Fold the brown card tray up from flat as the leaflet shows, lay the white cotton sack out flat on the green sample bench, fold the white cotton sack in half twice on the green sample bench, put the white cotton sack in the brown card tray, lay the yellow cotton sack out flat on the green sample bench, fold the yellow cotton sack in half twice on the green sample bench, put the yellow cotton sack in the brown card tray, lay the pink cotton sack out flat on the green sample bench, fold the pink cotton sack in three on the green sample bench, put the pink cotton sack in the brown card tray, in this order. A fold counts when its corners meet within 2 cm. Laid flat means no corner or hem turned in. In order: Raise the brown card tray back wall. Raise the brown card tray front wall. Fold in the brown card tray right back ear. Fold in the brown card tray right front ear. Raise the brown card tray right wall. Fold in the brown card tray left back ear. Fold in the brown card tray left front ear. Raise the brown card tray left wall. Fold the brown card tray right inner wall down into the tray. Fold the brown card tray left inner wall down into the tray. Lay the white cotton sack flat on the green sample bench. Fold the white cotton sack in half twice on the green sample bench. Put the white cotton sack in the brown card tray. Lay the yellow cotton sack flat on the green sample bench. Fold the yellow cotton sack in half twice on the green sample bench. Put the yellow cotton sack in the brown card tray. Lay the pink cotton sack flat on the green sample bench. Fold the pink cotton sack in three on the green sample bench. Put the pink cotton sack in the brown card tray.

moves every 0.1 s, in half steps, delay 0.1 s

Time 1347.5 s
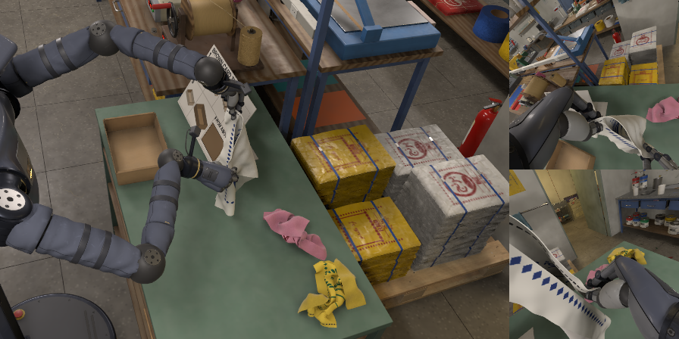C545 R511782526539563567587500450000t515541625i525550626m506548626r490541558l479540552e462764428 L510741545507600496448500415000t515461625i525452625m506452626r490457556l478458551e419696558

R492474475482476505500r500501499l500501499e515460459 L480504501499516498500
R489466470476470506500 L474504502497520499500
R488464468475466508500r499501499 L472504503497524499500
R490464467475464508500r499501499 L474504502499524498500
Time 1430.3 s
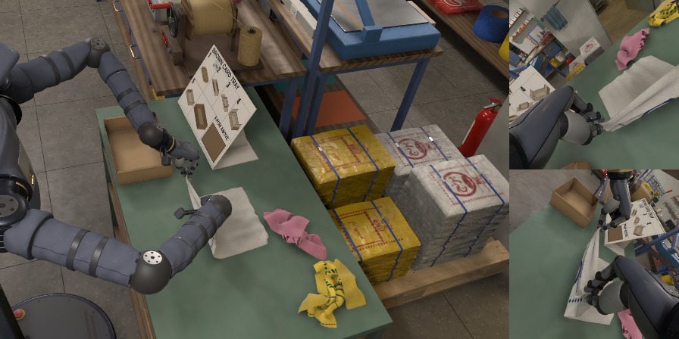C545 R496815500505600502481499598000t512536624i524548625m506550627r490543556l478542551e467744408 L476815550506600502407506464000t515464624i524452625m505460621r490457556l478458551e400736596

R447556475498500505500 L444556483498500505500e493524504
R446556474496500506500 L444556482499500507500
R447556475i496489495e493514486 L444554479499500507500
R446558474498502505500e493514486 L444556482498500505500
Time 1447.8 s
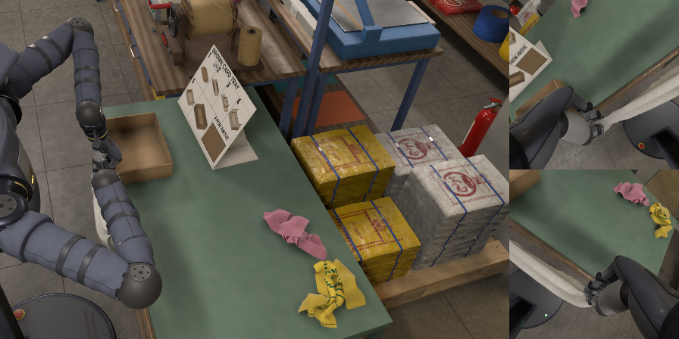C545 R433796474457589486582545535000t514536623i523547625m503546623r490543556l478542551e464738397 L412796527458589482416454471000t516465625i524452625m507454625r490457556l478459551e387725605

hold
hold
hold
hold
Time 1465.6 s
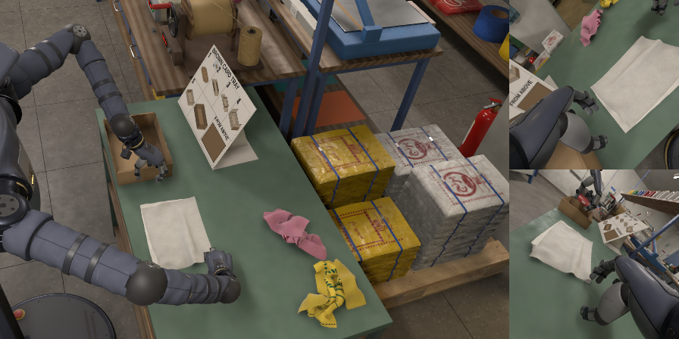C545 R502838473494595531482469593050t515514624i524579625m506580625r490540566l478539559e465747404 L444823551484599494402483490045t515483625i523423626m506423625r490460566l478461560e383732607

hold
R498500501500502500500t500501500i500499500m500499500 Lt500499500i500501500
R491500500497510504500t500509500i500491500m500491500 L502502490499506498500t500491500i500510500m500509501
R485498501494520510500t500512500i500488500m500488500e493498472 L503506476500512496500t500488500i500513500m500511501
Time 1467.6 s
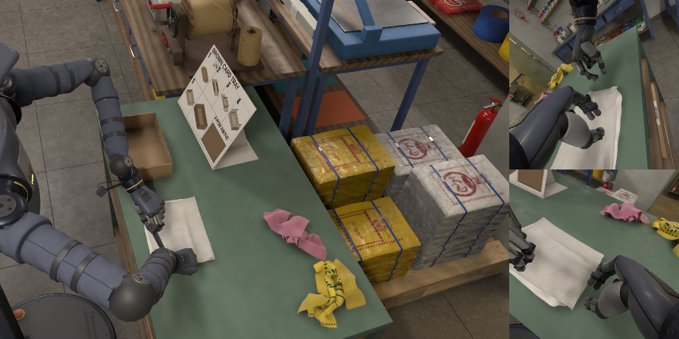C545 R475839478470592526584513552020t515529624i523564625m506564625r490540566l478539560e461741391 L451836510513599490423517561020t515470625i524436625m506435626r490460566l478461559e400753593

R471528517 L513542446490538485500
R479526511 L510538461494528488500
R488524504 L505532479497514495500
R495522503 L501526493
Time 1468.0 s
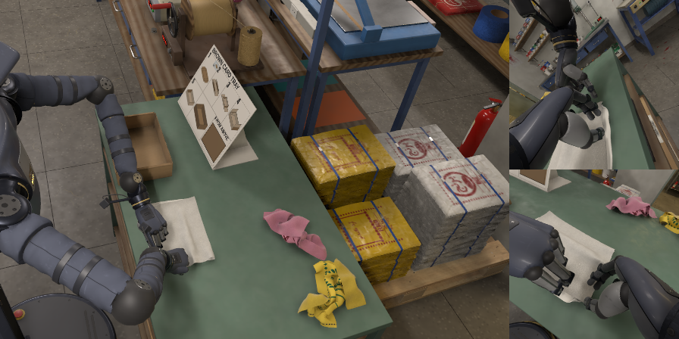C545 R468845481470592525585514551020t515529624i523564625m506564625r490540566l478539560e461749393 L455846496520595477449530581020t515470625i524436625m506435626r490460566l478461559e402764585

R498520501 L500520500
R500514500 L498514501
hold
L500510500t501503500
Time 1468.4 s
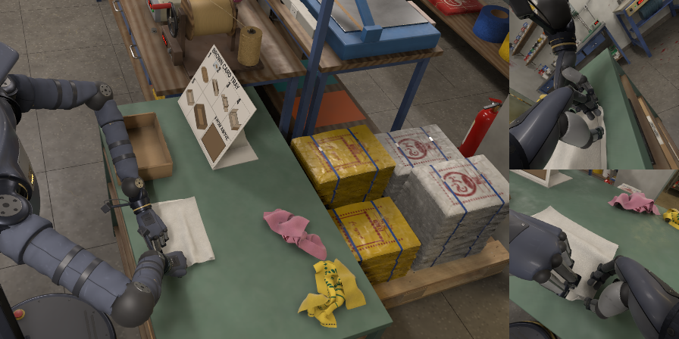C545 R467849482470592525585514551020t515529624i523564625m506564625r490540566l478539560e460752394 L455850495520595477451531582018t515469624i524436625m506435626r490460566l478461559e402767584

Rm500501500 L502510499t501504501
Lt501505501
R502502499
Rm500502500 Lt501506502
hold
Rm501502501 Lt501507502
hold
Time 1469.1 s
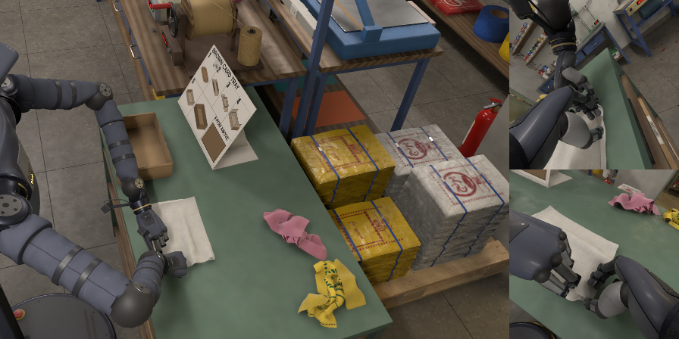C545 R467850482470592525585514551020t515529624i523564625m506564625r490540566l478539560e460752394 L455850495520595477451531582018t515468624i524436625m506435626r490460566l478461559e402767583

R503502501 Lt501507501
Rm500501501 Lt502508502
hold
R504502500 Lt502508502
R510504497 Lt502509502
R518504495m499502501
R524506494
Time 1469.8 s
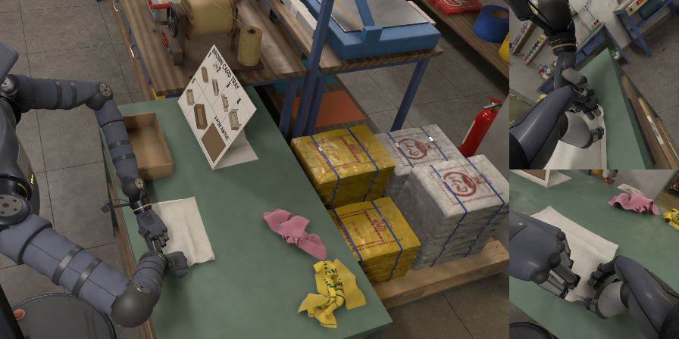C545 R468850482470592525585513551020t515529624i523564625m507563625r490540566l478539560e460752394 L455850495520595477451531582018t515469624i524436625m506435626r490460566l478461559e402767583

R525508496m499504502 L499512503498500501500t502510501
R524508494500500500500
R524508494m500506503
R525510492m500507503
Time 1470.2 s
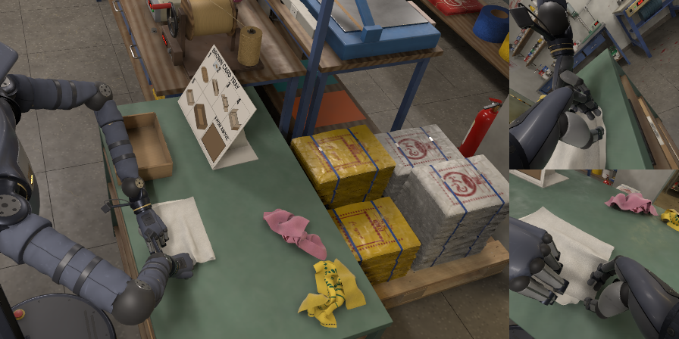C545 R472850481470592526585513551019t515529624i523564625m506561624r490540566l478539560e461751395 L455850495520595476451531582018t515469624i524436625m506435626r490460566l478461559e402768584

R523510493 Lt501511502
R525510492m500509504
R526512494
R524512494m500510504 Lt502512503
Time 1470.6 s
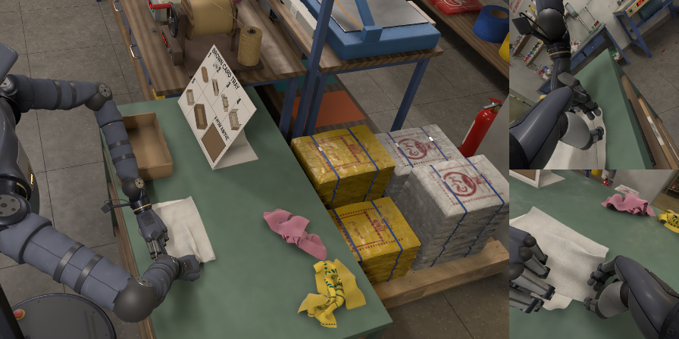C545 R477850480471592526585513551019t515529625i523564625m506561624r490540566l478539560e462749396 L455850494521595476451531582019t515469623i524436625m506435626r490460566l478461559e402768584

R519512493m500511504
R514512493m501512505
R509512495m501513505
Rm500513505 L499512503t502513502
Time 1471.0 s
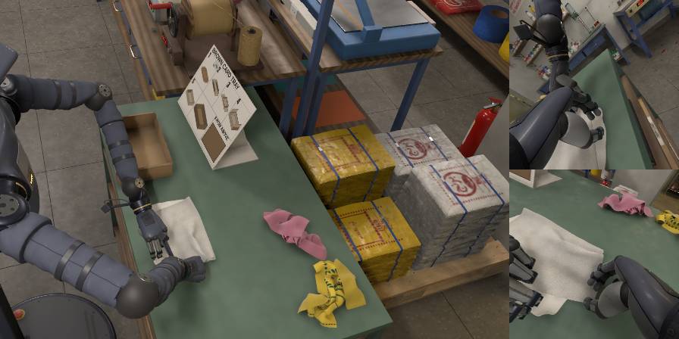C545 R481850479471592526585512551019t515529625i523564625m506561624r490540566l478539560e463748397 L455849494521595476451531582019t515469624i524436625m506435626r490460566l478461559e402768584

Rm500514505
Rm500515505
R503508496t500496500i500504500m500520505 L499508503t502517501i500496500m500496500
R501492497t500488500i500513500m499530503 L499492503t503528500i500487500m500488500
R499472498498498501500t500487500i500513500m499532502 L500472509501494502500t503531499i500487500m500487500
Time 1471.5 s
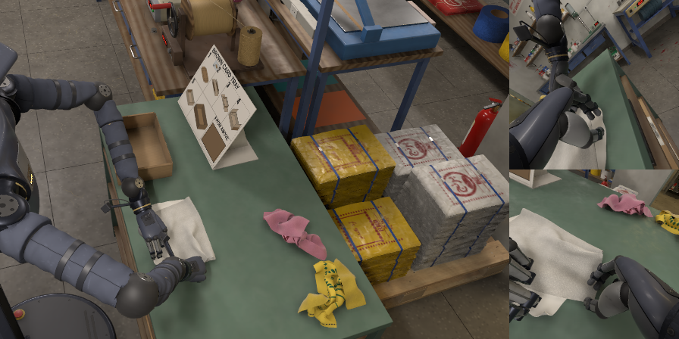C545 R482850479471592526585512551022t515528625i523565625m507565625r490540566l478539560e463748397 L455849494521595476451531582021t515471625i524435625m506435626r490460566l478461559e402767584

R493464504497492499500m499524499 L497462524501482506500t502524498
R487462509495484496500m500498499 L490462543501470511500t499501499
R479472511494478492500m501486499e509470513 L484474557501460515500t497488500i500499500e473474539
R477484512491474491500m501484499e506482512 L484486565502454517500t498485501e466486535
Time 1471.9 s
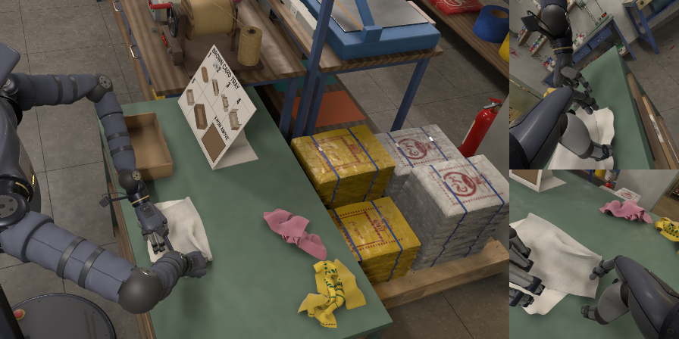C545 R481843479471593522582512556056t514516625i523578625m506595626r490540566l478539560e464741397 L455843499519596479440528575063t517500624i524422625m506422626r490460566l478461559e400762589

R476492510491472491500e505488515 L484492566503450519500e464492532
R479492511494472492500e506486517 L486494565501450520500t500495500e465492529
R477494512492472493500e505488515 L487494567500450518500e469488527
R476492510491474491500m500499500e505490515 L485492568503452519500e472488523
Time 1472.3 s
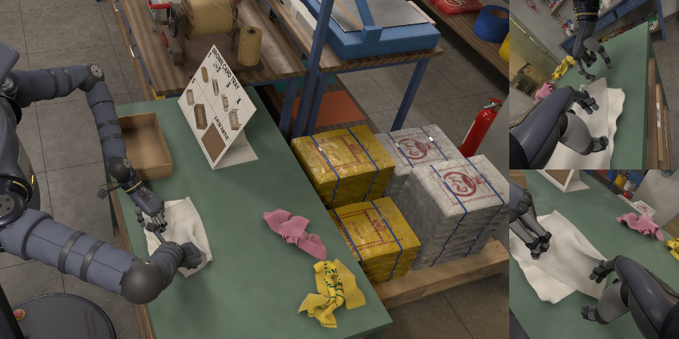C545 R476841481474596511570511571049t515515625i523578625m507579625r490540566l478539560e465737400 L451840514512598486414517548049t515486625i524422625m506422626r490460566l478461559e392759596

R474490511493474490500e505490515 L485492568503452519500e474490520
R474492511493474490500e505490515 L484494566503450519500e478488518
R476494510491474491500e505492515 L487494567503450519500
R477492512492472493500e505490515 L487494567503452519500
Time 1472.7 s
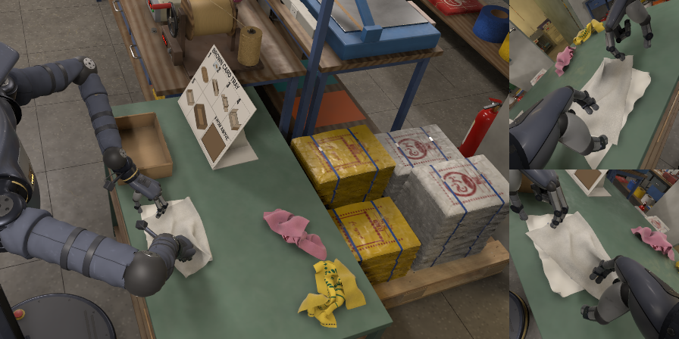C545 R471839483479598502557511581048t515515625i523578625m507578625r490540566l478539560e466735403 L448839527504599489402506518048t515485624i524422625m506422626r490460566l478461559e386757601

R479492511492472493500e505496518 L487494567503452519500
R478492509494474492500e505494513 L488492564503454519500
R479496506495480494500e503498510 L490494555503462514500
R485496505495486494500e503498510 L490496539503472510500
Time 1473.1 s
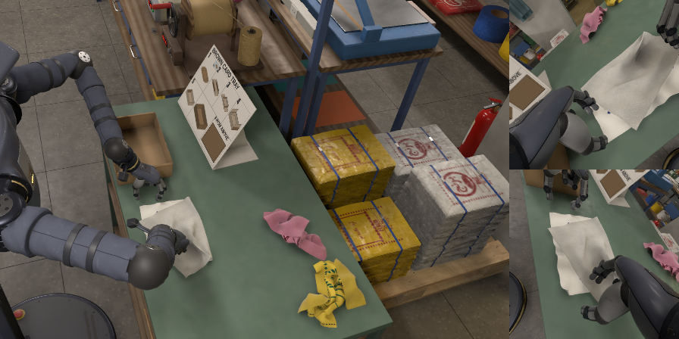C545 R466837485487599491538513591048t515515625i523578625m507578625r490540566l478539560e467734406 L444837544492599490403490477048t515485624i524422625m506422626r490460566l478461559e383754604

R493496504498492496500e502498508 L497498520501484506500
Re500500500
hold
R500500500
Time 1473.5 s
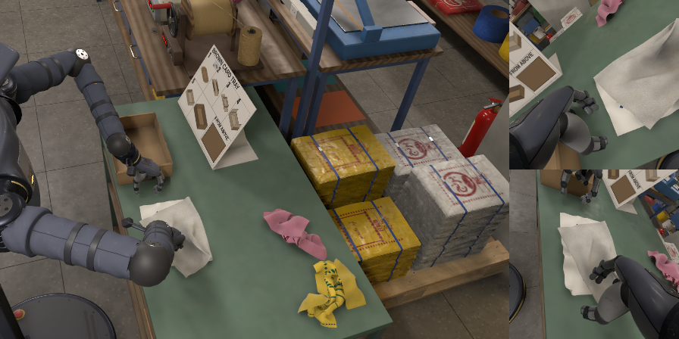C545 R464837485490599488532514594048t515515625i523578625m507578625r490540566l478539560e468733407 L443837549488599489408485463048t515485624i524422625m506422626r490460566l478461559e381753605

hold
hold
hold
R498500501
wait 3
R493506508506490499500e497516490 L499502494503502496500
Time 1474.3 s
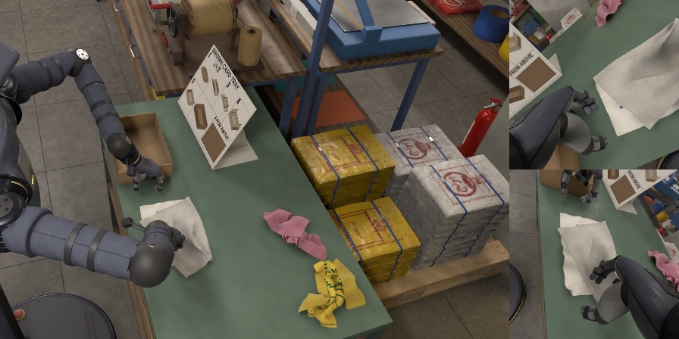C545 R464837486490599488532514594048t515515625i523578625m507578625r490540566l478539560e468734407 L443837549488599490408486464048t515485624i524422625m506422626r490460566l478461559e382753605

R489514517514480497500e495532487 L501506488506502495500
R484520526521470494500e495538491 L502510481507502492500
R481524534528462493500e496542502 L503512476508504489500
R479528538529460492500e498540510 L502512474510504488500
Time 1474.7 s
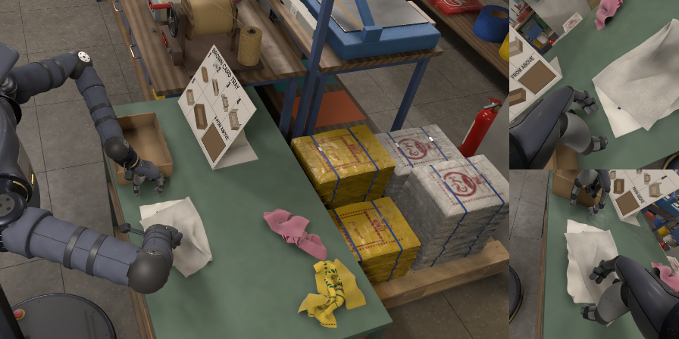C545 R462839489494600496519505598048t515515625i523578625m507578625r490540566l478539560e467739406 L444838547492599493407490464048t515485624i524422625m506422626r490460566l478461559e383755604

R481528537528462493500 L502512477510502488500
R486530525520472494500 L503508483507502492500
R491532513513486498500 L500506491504502495500
R495530503506494499500 L501502497
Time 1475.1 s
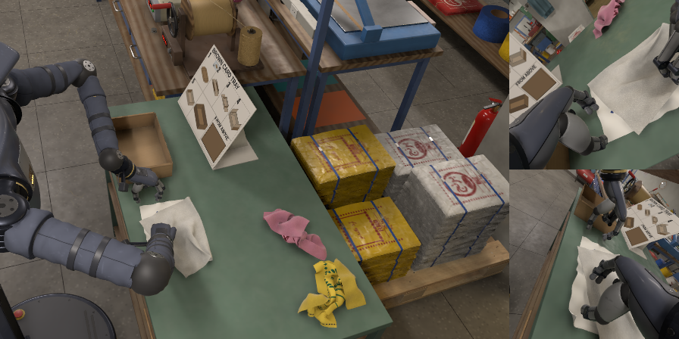C545 R458844497497599513494487599048t515515625i523578625m507578625r490540566l478539560e467747410 L444840543500600499406499466048t515485624i524422625m506422626r490460566l478461559e386759600

R497524495
R498514487
R494512480
R493510477t501497500
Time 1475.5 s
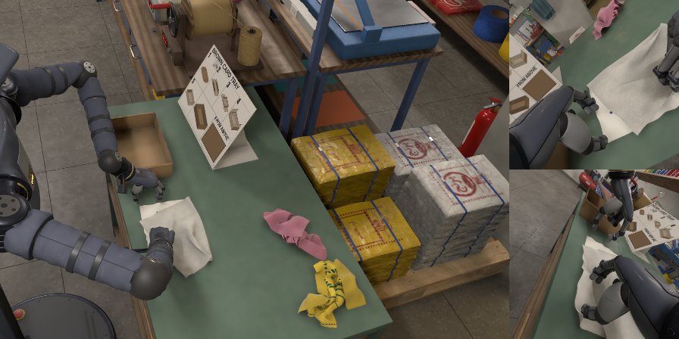C545 R457849497498599517489483598045t514518624i523578625m507578625r490540566l478539560e466751409 L444840542501600501406501467048t515485624i524422625m506422626r490460566l478461559e387760600

R494508474t502495501
R495508473t502493501
R494508474t502492501
R494508474t502491501
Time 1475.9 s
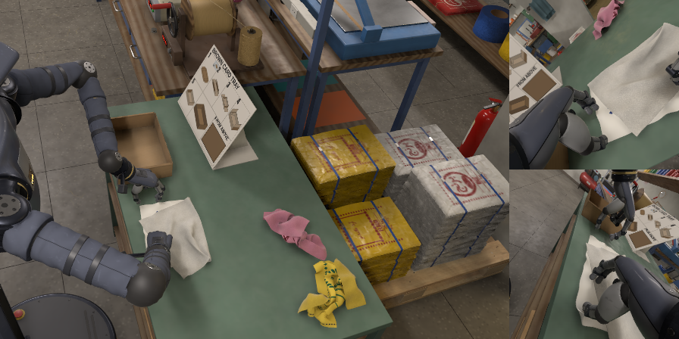C545 R456850493498599517489483598043t514520624i523578625m507578625r490540566l478539560e465751405 L445840542501600501406501467048t515485624i524422625m506422626r490460566l478461559e387760600

R494504476t502490501
R498492483498498501500t502490501 L500502500
R504480494496494500500t502491501 L500506500
R508482507487480497500t500497500 L500518500
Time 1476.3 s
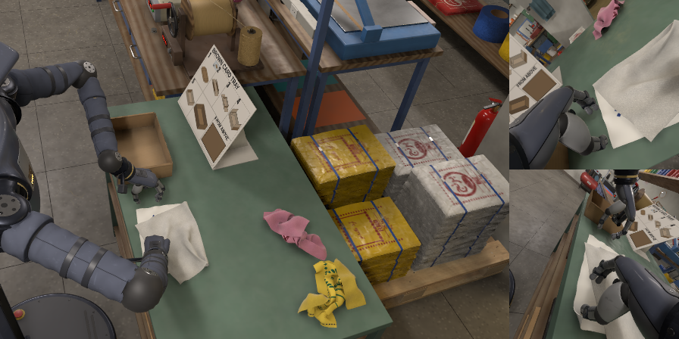C545 R455849489498599516488484598050t516513625i523578625m507578625r490540566l478539560e464749402 L444840542501600501406501467048t515485624i524422625m506422626r490460566l478461559e387760600

R513490516482468496500t499503500e534416615 L500528500
R517496516482470496500t499505499e521440599 L499526503e502510495
R512500510485478497500e509470561 L499518503e500508496
R505500502489486497500t499503500e503488532 L499510498e501504497
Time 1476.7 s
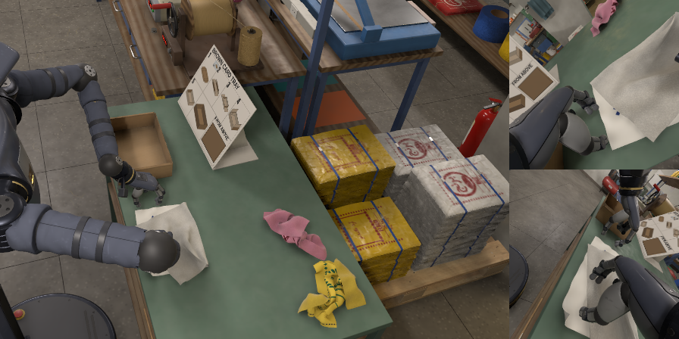C545 R457847491498600506470494595051t516513625i523578625m507578625r490540566l478539560e470736420 L445845542501600501406501467048t515485624i524422625m506422626r490460566l478461559e387762599

R504500498495494498500 L500504496e499504498
hold
hold
hold
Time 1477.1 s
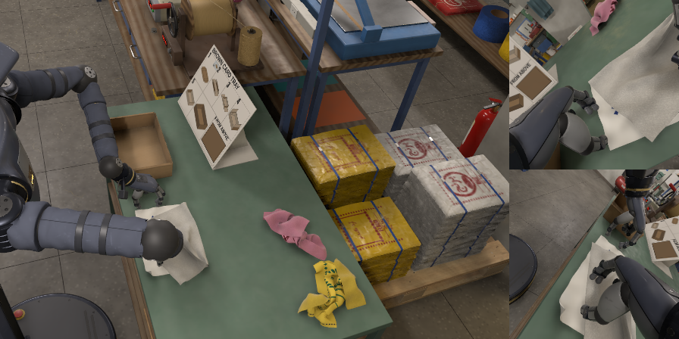C545 R458847491499600500464499593048t515515625i523578625m507578625r490540566l478539560e470734424 L445847542501600501406501467048t515485624i524422625m506422626r490460566l478461559e387763598

hold
R495500496500508500500t500504500i500496500m500496500 L497500495
R494498492498516501500t500512500i500488500m500488500 L495500491500502500500
R492498488498522501500t500512500m500488500 L494500488500504500500
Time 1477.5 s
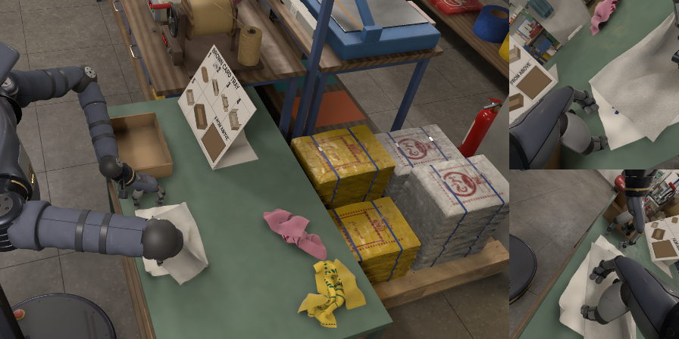C545 R458847491499600500466500594046t515516625i523577625m507577625r490540566l478539560e470734423 L444847542501600501406501467048t515485624i524422625m506422626r490460566l478461559e387763598

R490500489497528499500t500508500m500492500 L491500487500504500500
R487500488497532499500t501511497i500495499m499495498r500500498l501500499 L490500485500504500500
R489500488499534498500t500502500i500498500m500497500r500500499l501500500 L490498485500504500500
R489502488499530498500t501509497i500496499m500495498l500500499 L493498486500504500500
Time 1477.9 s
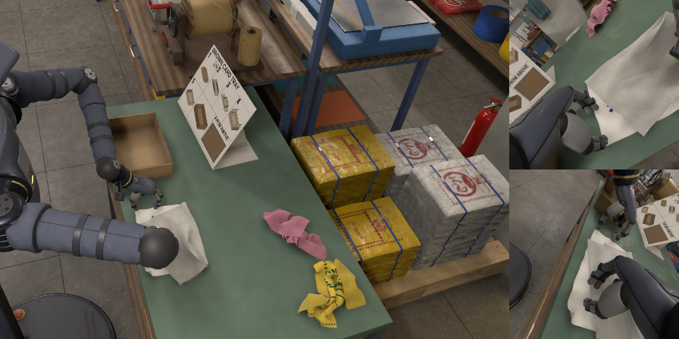C545 R456847488499600498486501599021t515529624i523566625m506565625r490540566l479539560e470735418 L443847539501600501405501470048t515485624i524422625m506422626r490460566l478461559e387764598

R490508489498526501500t502522492i498489497m500488496r500501498l500500498 L494500488
R495516496500516500500t500503500i500499500m500499500r500500501l500501500 L495502491500502500500
R497522499t501510497i499495499m499495499r500500499l500500499
R500520500t498485505i501505502m500507503r500500502l500500501
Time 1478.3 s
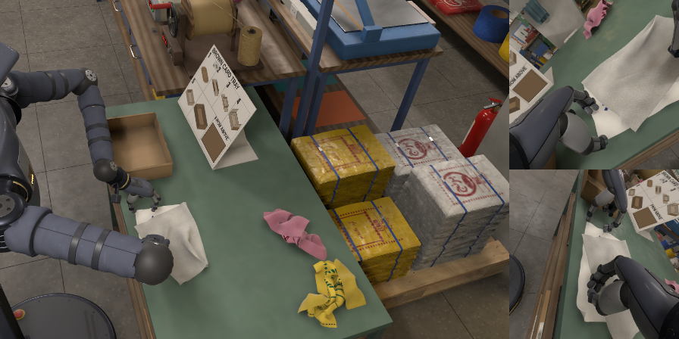C545 R454848486499600498505502600000t517545620i522558623m506556622r490541565l479539558e468740412 L441847536501600501404501472048t515485624i524422625m506422626r490460566l478461559e387765597

R500516500t499488503r500500501
R500510500
Ri501506502
Rt500493502i501507502m500504502
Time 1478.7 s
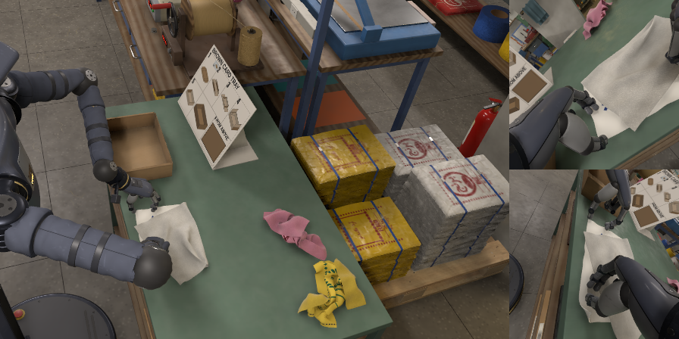C545 R454851487499600498505502600008t515536623i523558624m506561624r490540566l478539559e468743412 L441847536501600501404501472048t515485624i524422625m506422626r490460566l478461559e387765597

R501506497498500501500t500492502i502508502 L501500502
Rt499491502i502509503m500505502
R499508498t499491502
Rt499491502i501508503
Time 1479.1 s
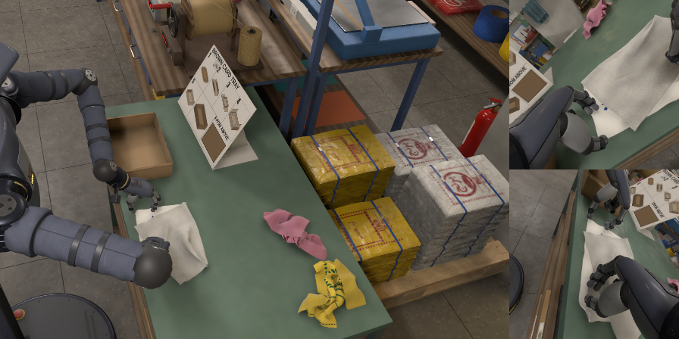C545 R454851486499600498505502600012t516534624i523560624m506561625r490540566l478539559e468743412 L441847537501600501404501472048t515485624i524422625m506422626r490460566l478461559e387765597

R499508498i502509502
R499506498i502510502m501504501
hold
Ri501509502
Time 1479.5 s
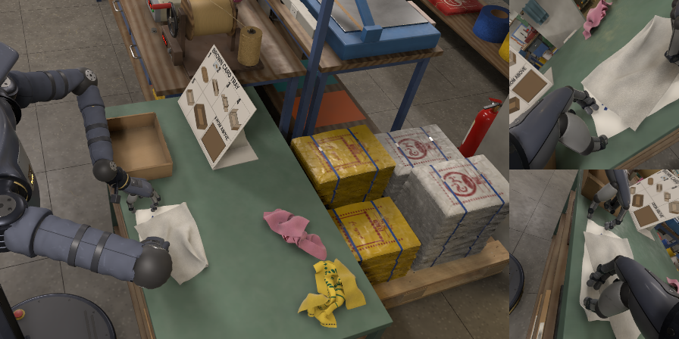C545 R454851486499600498505502600020t515529625i524562625m506565625r490540566l478539559e468742412 L441847537501600501404501472048t515485624i524422625m506422626r490460566l478461559e387765597

Rm500502501
Rm500501501
Rt500498500i501508501
Rt500496500i501511501m500503501
R500506496t500487499i500520500m500513500
R500504491t500480498i500525498m499520499
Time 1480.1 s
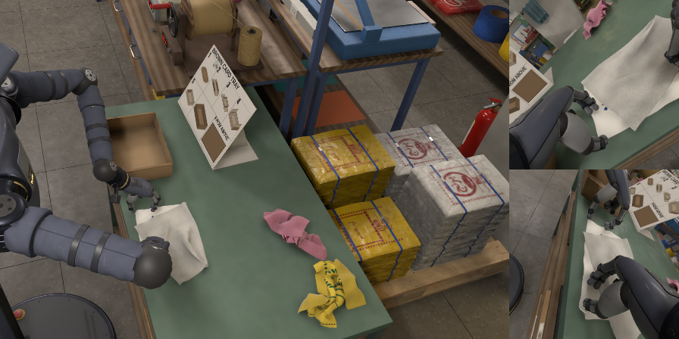C545 R454851486499600498505502600024t515526625i524566626m507565626r490540566l478539559e468743412 L441847537501600501404501472048t515485624i524422625m506422626r490460566l478461559e387765597

R499504489t500486499i499522498m499519499
R499504489t500497500i499513498m499513499
R499504489t500504501i500502500
R499504489i500490501m500503500
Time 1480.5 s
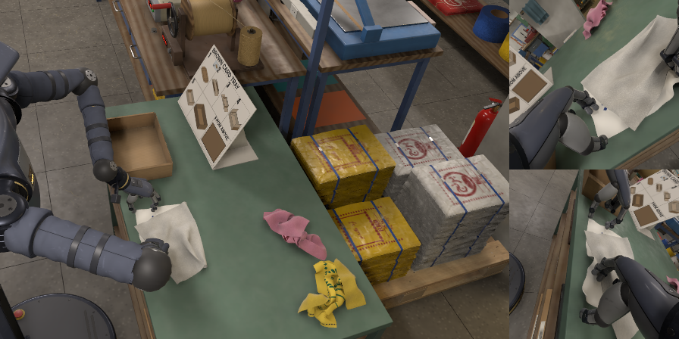C545 R454851485499600498505502600064t515510624i523592624m506585624r490540566l478539559e468743410 L441847537501600501404501472048t515485624i524422625m506422626r490460566l478461559e387765597

R500504491i500488502m500500501
R500504491t500501500i500489501m501497501
R500506491i500491500m501495501
Ri500493500m501495501
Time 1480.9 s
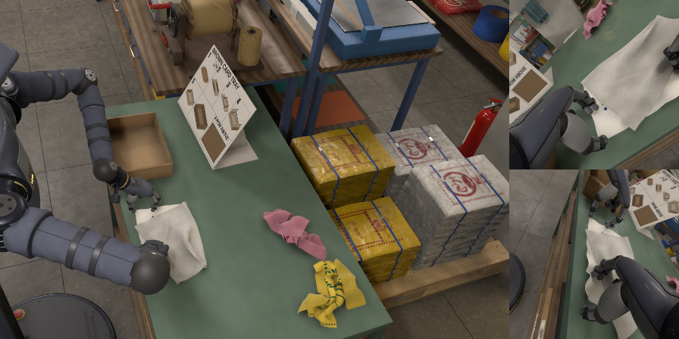C545 R454851483499600499505502600056t515514625i524583626m506587625r490540566l478539559e467743408 L441847537501600501404501472048t515485624i524422625m506422626r490460566l478461559e387765597

Ri500495500m500495501
Ri500497500m500495501
hold
Rm500497500
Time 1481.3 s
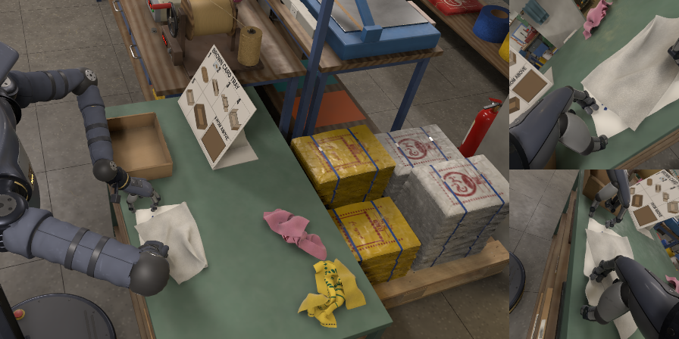C545 R454851483499600499505501600050t515514625i524577625m507581625r490540566l478539559e467743407 L441847537501600501404501472048t515485624i524422625m506422626r490460566l478461559e387765597

hold
R498502496i500501500
R498494496m499499500
R500486500498496501500
R504478503498482501500i500502500m500501500
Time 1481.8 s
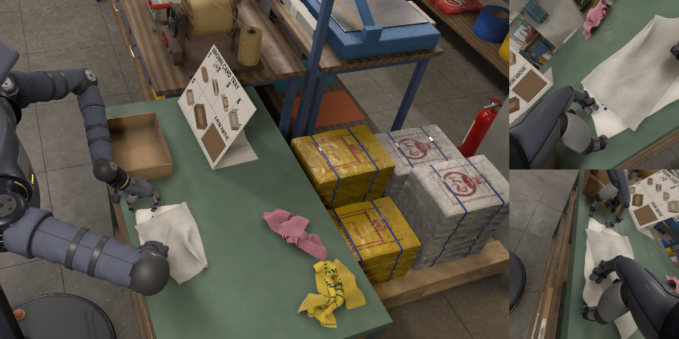C545 R454850482499600498505502600048t515514625i524577625m506578625r490540566l478539559e467742407 L441847537501600501404501472048t515485624i524422625m506422626r490460566l478461559e387765597

R505480502500474500500
R507488501500478500500
R504496500502482499500
R505498502504484500500
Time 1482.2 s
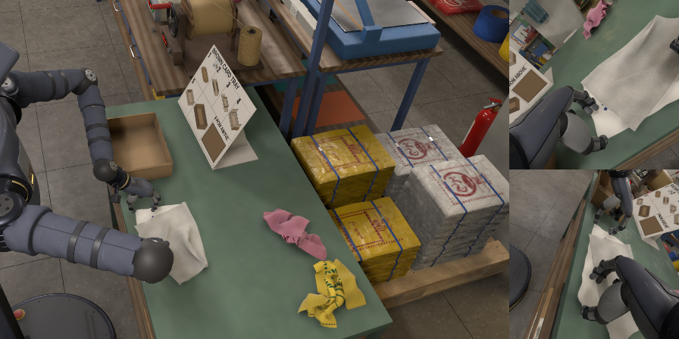C545 R455847482499600498491502600050t515514625i524579625m506579625r490540566l478539559e469735412 L441847537501600501404501472048t515485624i524422625m506422626r490460566l478461559e387765597

R504500500503484501500
R504500498498484501500e503494510 Le502500499
R504498498498484501500
R504498498500480500500
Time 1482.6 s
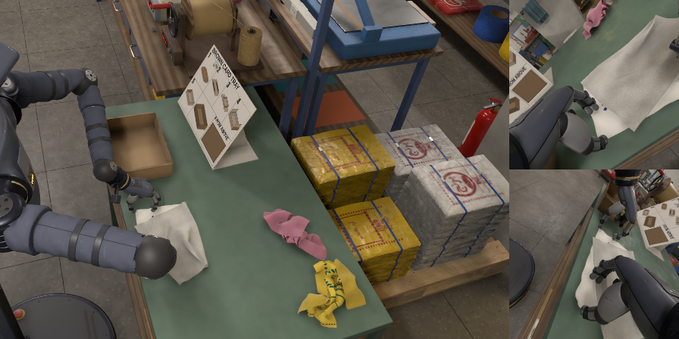C545 R456846483499600500479500598050t515514625i524579625m506579625r490540566l478539559e469734413 L441847537501600501404501472048t515485624i524422625m506422626r490460566l478461559e387765597

R506498499500476500500
R504498498500480500500
R502498499502490499500
hold
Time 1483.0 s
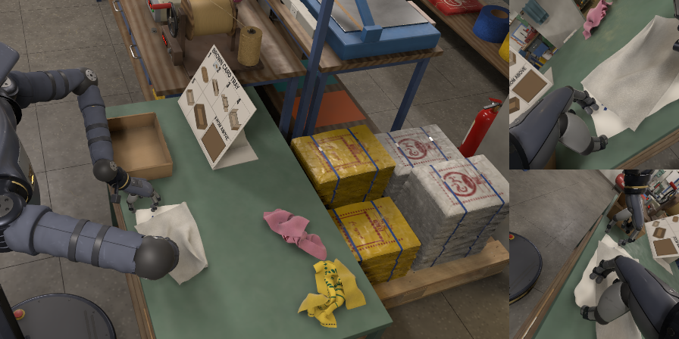C545 R457846482499600499464501593050t515514625i524579625m506579625r490540566l478539559e469735413 L441847537501600501404501472048t515485624i524422625m506422626r490460566l478461559e387765597

R500500500
hold
R500504500 L500502500
R500508500 L500508500
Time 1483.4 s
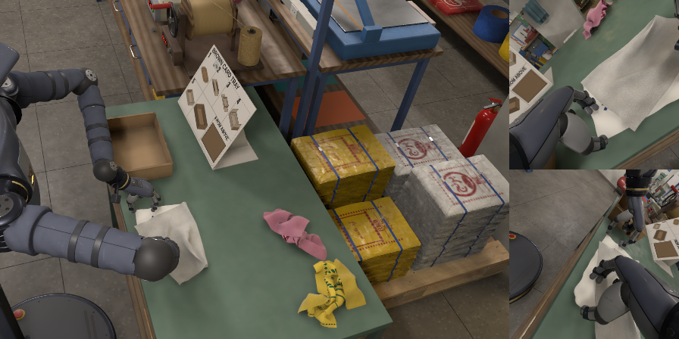C545 R457846482500600500463500593050t515514625i524579625m506579625r490540566l478539559e469736412 L441847537501600501404501472048t515485624i524422625m506422626r490460566l478461559e387765597

R498512501 L499514498
R498518501 L499518498
R500520500 L500518500
R500516500 L500516500
